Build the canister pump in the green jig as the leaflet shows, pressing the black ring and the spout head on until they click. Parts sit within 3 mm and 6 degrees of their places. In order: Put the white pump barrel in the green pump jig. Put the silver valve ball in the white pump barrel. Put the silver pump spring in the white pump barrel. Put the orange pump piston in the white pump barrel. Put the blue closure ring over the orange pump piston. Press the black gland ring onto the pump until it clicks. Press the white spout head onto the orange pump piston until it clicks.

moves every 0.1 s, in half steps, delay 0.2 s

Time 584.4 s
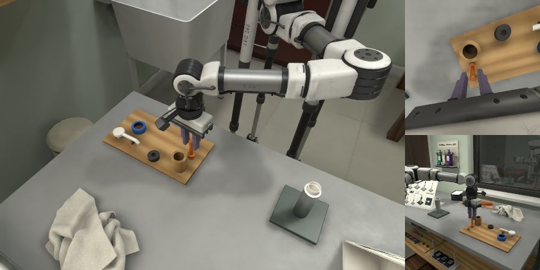C549 R496654372499600501419499559023e586587365

hold
hold
R500500500500500500496
hold
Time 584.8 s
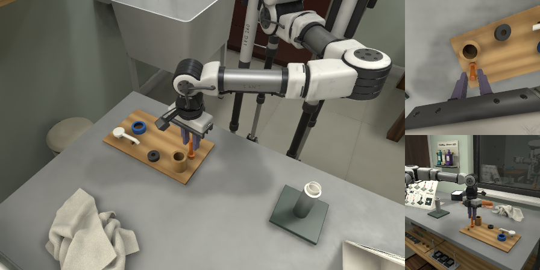C549 R496654372499600501419499559023e586587365

hold
hold
R500500500500500500496
hold
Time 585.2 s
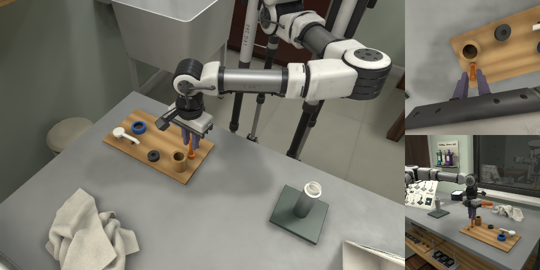C549 R496654372499600501419499559019e586587365

R500500500500500500496
hold
R500500500500500500497
hold
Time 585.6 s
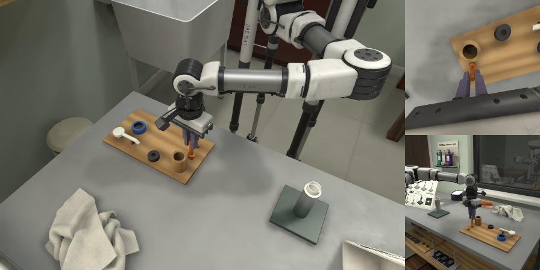C549 R496654372499600501419499559012e586587365

R500500500500500500497
hold
hold
hold
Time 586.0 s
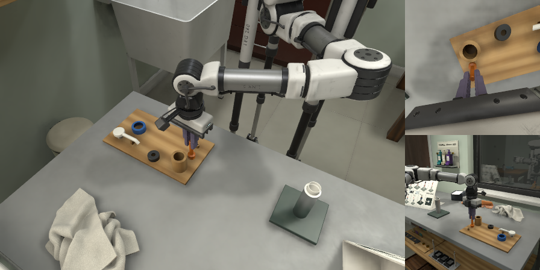C549 R496654372499600501419499559011e586587365

R500494500
R500488500
R500476500
R501464498
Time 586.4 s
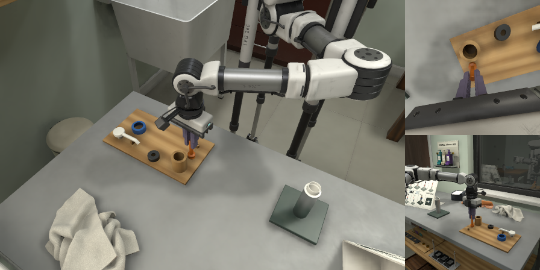C549 R496652372499600501419499559011e586587365

R503448499
R506438496
R516426490
R530422479
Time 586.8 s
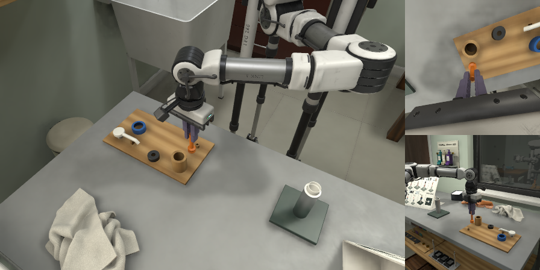C549 R496644371499600501419499559011e587583366

R548426470
R566438461
R576456455
R579472450
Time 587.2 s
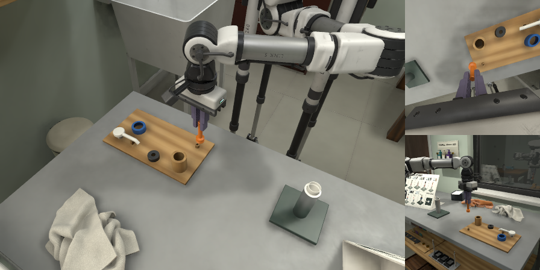C549 R504629367499600501419499559011e593577369

R580476448
R580476446
R580476448
R580478448
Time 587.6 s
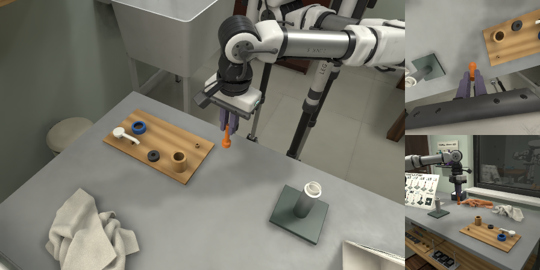C549 R523621355499600501419498559011e610576378

R580478446e544496533
R586478444
R588480445
R588484445
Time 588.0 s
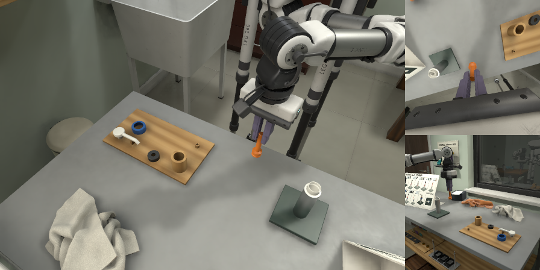C549 R538617345499600501419499559011e617577383

R583490445
R578494447
R568502453
R557510461
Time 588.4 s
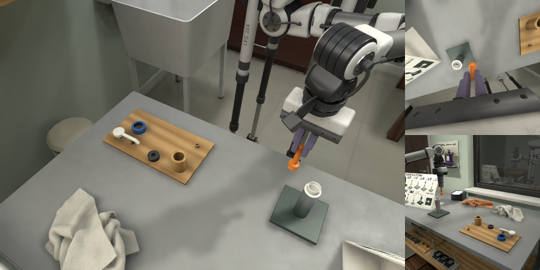C549 R558614332499600501419498559011e625578389

R537522476
R517530488
R506526496
R501518498
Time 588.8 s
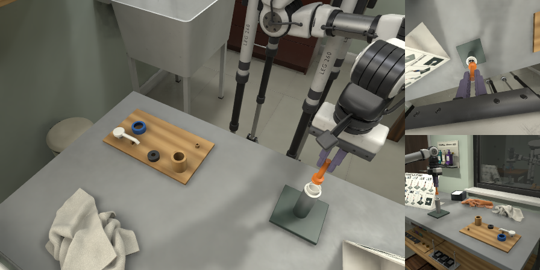C549 R566618327499600501419499559011e627581390

R500510500
hold
hold
hold
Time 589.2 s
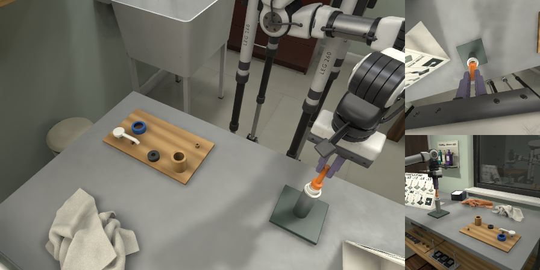C549 R566620327499600501419499559011e628582391

R499500502
R497504501
R497506501
R500506500
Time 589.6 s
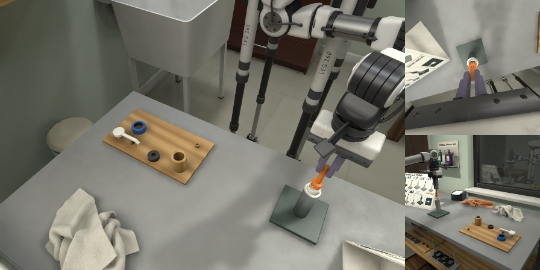C549 R566621327499600501419499559011e628582391

R500506500
R500508500
R500508500
R500510500
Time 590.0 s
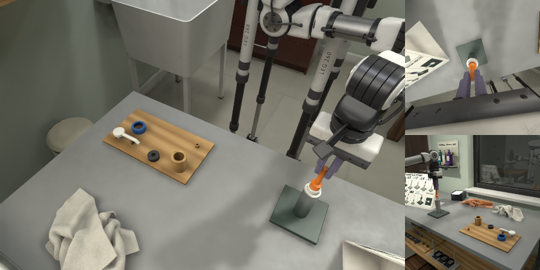C549 R566622327499600501419499559011e628583391

R500512500
R500514500
R500514500
R500516500
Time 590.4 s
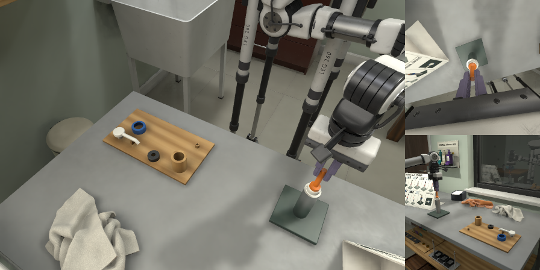C549 R566624327499600501419499559011e628584391

R500516500
R500516500
R500514500
R500512500
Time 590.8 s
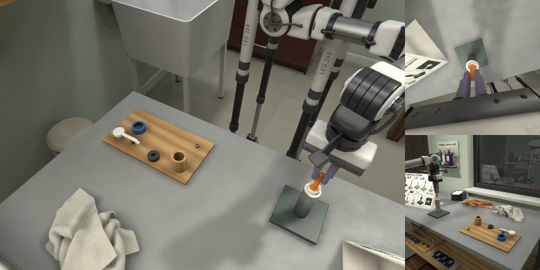C549 R566628327499600501419499559011e628585391

R500510500
R499508502
hold
R497506501
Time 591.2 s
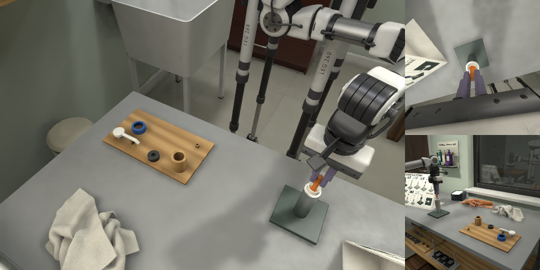C549 R566630327499600501419499559011e629587391

hold
R500506500
R500506500
hold
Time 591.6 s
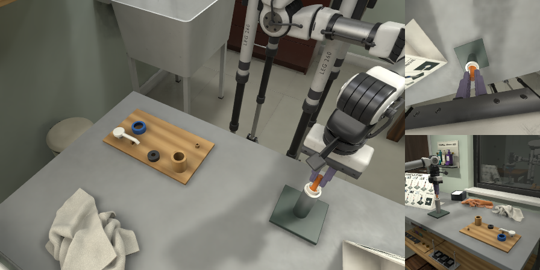C549 R566630327499600500419499559011e629587391

R500506500500500500540
R500504500500500500540
R500502500500500500540
R500502500500500500540
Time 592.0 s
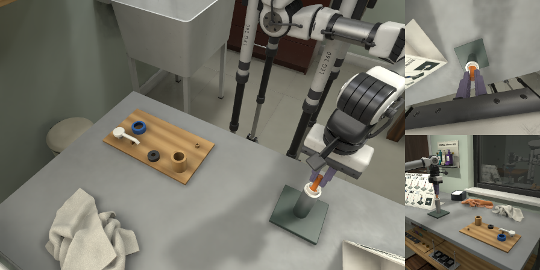C549 R566630327499600500419499559012e629587391

R500500500500500500534
hold
hold
hold
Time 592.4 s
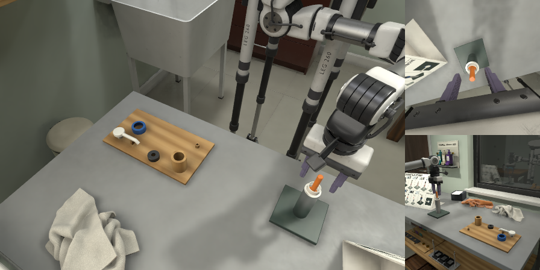C549 R566630327499600500419499559060e629587391

R500492500
R500484500
R500470500
R496456503
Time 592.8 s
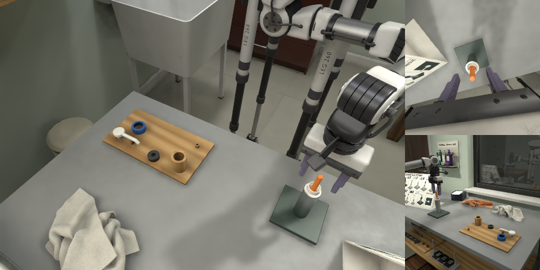C549 R566629327500600500419499559060e629586391

R487444509
R471444519
R445466535
R421496550
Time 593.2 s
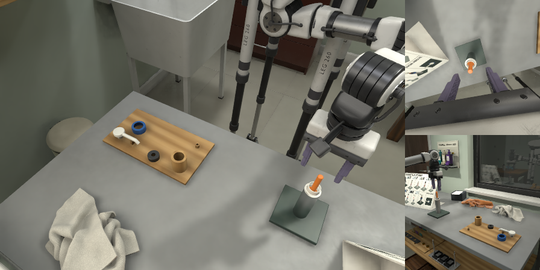C549 R563618329499600500419499559060e627580390

R405516560
R402522563
R402522563
R406520563
